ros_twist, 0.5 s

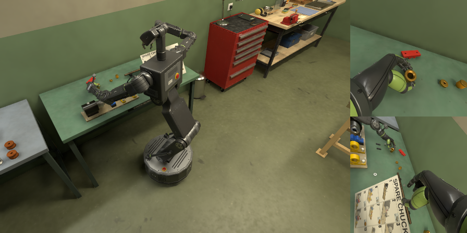R 403 -318 1154, 1 0 -100, 87 50 1, 23, tips 15 21 124, 15 73 125, 6 43 74, -10 40 66, -21 39 59. L 709 85 879, 13 -76 -63, -99 -17 0, 32, tips 14 -22 124, 24 -70 125, 5 -67 125, -10 -42 56, -22 -42 51. Base. Camera -697 975 1980, 37 -60 -71, -85 -53 0

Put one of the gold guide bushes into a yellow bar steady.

right_twist: {linear: {x: 0.000, y: 0.000, z: 0.000}, angular: {x: 0.00, y: 0.00, z: 0.00}}
right_gripper: {position: 0.023}
right_thumb: {thumb_x: 0.000, thumb_y: 0.000, thumb_z: 0.000}
right_index: {index_x: 0.000, index_y: 0.000, index_z: 0.000}
right_middle: {middle_x: 0.000, middle_y: 0.000, middle_z: 0.000}
right_ring: {ring_x: 0.000, ring_y: 0.000, ring_z: 0.000}
right_little: {little_x: 0.000, little_y: 0.000, little_z: 0.000}
left_twist: {linear: {x: -0.058, y: -0.005, z: 0.086}, angular: {x: 0.29, y: 0.05, z: -0.12}}
left_gripper: {position: 0.017}
left_thumb: {thumb_x: 0.001, thumb_y: -0.004, thumb_z: -0.001}
left_index: {index_x: 0.000, index_y: 0.000, index_z: 0.000}
left_middle: {middle_x: 0.000, middle_y: 0.003, middle_z: -0.001}
left_ring: {ring_x: 0.000, ring_y: 0.000, ring_z: 0.000}
left_little: {little_x: 0.000, little_y: 0.000, little_z: 0.000}
cmd_vel: {linear: {x: 0.000, y: 0.000}, angular: {z: 0.000}}
